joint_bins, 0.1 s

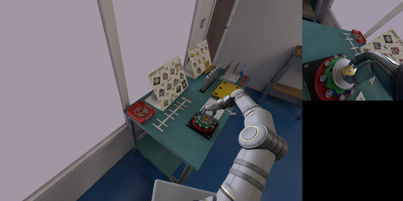R joints 33 58 29 55 12 77 -101, 568 -69 889, 0 0 -100, 13 99 0, 26, tips 13 19 104, 20 58 106, 6 58 105. Torso joints 503. Base. Camera 22 175 1481, 72 15 -68, 20 -98 0

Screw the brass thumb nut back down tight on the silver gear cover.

130 108 124 160 140 90 155 33 128 128 128 128 128 128 128 128 128 128 128 128 128
